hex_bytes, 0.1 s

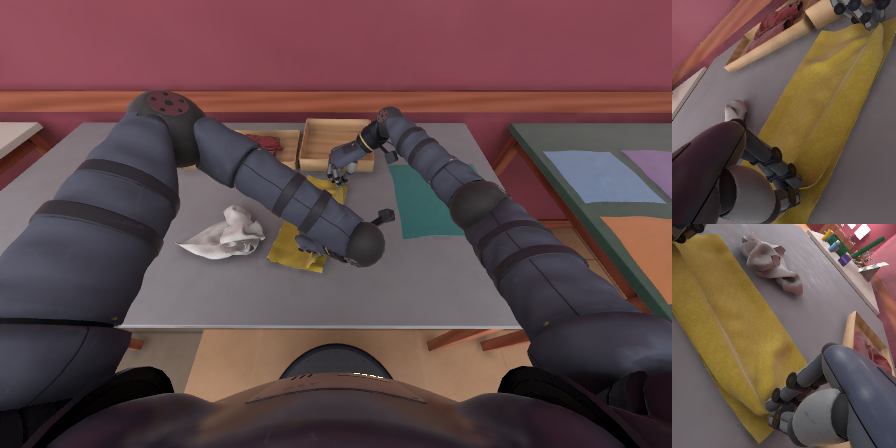R 10 494 514, -14 99 4, -97 -13 -21, 0, tips 15 39 125, 24 49 125, 6 51 126, -10 43 56, -22 42 51. L -44 494 277, -14 99 3, 67 12 -73, 0, tips 14 -37 125, 24 -49 125, 7 -51 126, -10 -43 56, -22 -41 51. Base. Head 0 54. Camera 522, 0 81 58, 100 0 0

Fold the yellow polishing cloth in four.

800806804812813802FFF8008008008008008008008008008008008008008008008028098017EC80A76EFFF800800800800800800800800800800800800800800800800800800800800
